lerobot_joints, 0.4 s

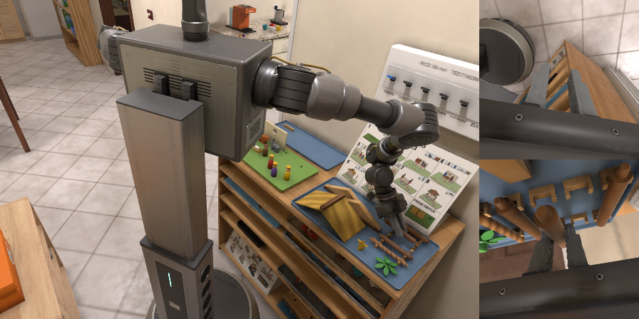R joints 66 59 -124 82 -72 -30 64, 278 -667 56, -30 -60 -74, 89 -46 1, 16. L joints 78 56 -106 110 -67 -15 50, 421 380 134, 1 0 -100, 100 -4 1, 25. Torso joints 934. Base. Camera -609 -432 862, 73 33 -59, 43 -90 4
{"right_j1.pos": 65.9, "right_j2.pos": 59.0, "right_j3.pos": -123.8, "right_j4.pos": 82.3, "right_j5.pos": -71.7, "right_j6.pos": -29.8, "right_j7.pos": 64.0, "right_grip.pos": 15, "left_j1.pos": 77.7, "left_j2.pos": 56.2, "left_j3.pos": -105.9, "left_j4.pos": 110.1, "left_j5.pos": -67.1, "left_j6.pos": -15.3, "left_j7.pos": 49.5, "left_grip.pos": 22, "t1.pos": 934.2, "forward.pos": 0.0, "left.pos": 0.0, "turn_left.pos": 0.0}

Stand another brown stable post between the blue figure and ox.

{"right_j1.pos": 74.5, "right_j2.pos": 57.9, "right_j3.pos": -118.3, "right_j4.pos": 91.3, "right_j5.pos": -75.1, "right_j6.pos": -25.2, "right_j7.pos": 69.8, "right_grip.pos": 0, "left_j1.pos": 77.8, "left_j2.pos": 56.3, "left_j3.pos": -105.9, "left_j4.pos": 110.3, "left_j5.pos": -67.2, "left_j6.pos": -15.4, "left_j7.pos": 49.6, "left_grip.pos": 22, "t1.pos": 933.4, "forward.pos": 0.0, "left.pos": 0.0, "turn_left.pos": 0.0}
